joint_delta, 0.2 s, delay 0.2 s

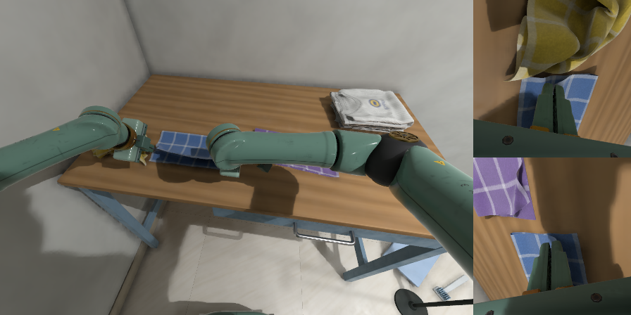R joints 82 10 -91 94 72 -107 40, 551 3 831, 54 -6 -84, -83 15 -54, 2. L joints 70 54 -70 103 71 -75 -28, 597 280 832, 51 -6 -86, 84 -15 52, 2. Torso joints 255. Base. Head 0 50. Camera 179 0 1285, 64 0 -77, 0 -100 0

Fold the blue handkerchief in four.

R486497484512479491525498 L477514497522466520514498 B500500500
